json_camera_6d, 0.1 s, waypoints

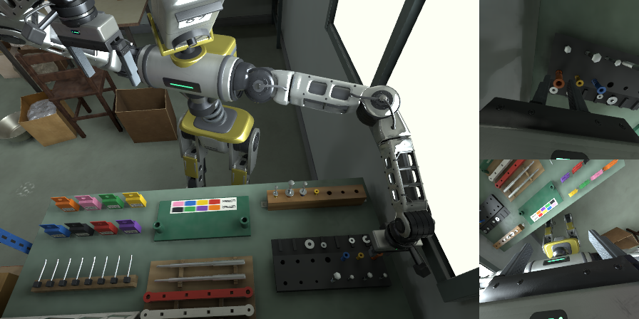R -276 -182 572, 6 59 81, -94 -23 24, 110. L 404 267 768, 6 59 81, -100 8 2, 33. Base. Camera 881, -6 -59 -81
{"right": {"position": [-0.276, -0.182, 0.572], "rotation": [-0.332, 0.775, -0.538, -0.941, -0.233, 0.244], "gripper": 0.110}, "left": {"position": [0.404, 0.267, 0.768], "rotation": [0.051, 0.807, -0.588, -0.997, 0.076, 0.018], "gripper": 0.033}, "base": [0.000, 0.000, 0.000]}

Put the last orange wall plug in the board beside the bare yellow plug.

{"right": {"position": [-0.277, -0.182, 0.573], "rotation": [-0.332, 0.775, -0.538, -0.941, -0.234, 0.244], "gripper": 0.110}, "left": {"position": [0.404, 0.267, 0.768], "rotation": [0.041, 0.804, -0.593, -0.997, 0.070, 0.027], "gripper": 0.000}, "base": [0.000, 0.000, -0.001]}
